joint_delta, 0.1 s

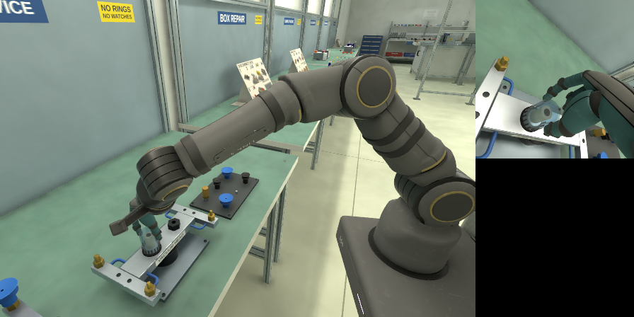R joints -1 39 23 79 123 -57 -91, 604 79 927, 0 0 -100, 75 -66 0, 14, tips 1 19 105, 25 55 105, 6 38 58. Torso joints 510. Base. Camera 374 425 1301, 12 -87 -48, -99 -13 0

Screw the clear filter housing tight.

R500500500498501498499488t513510498i491491497m500500500 B500500500
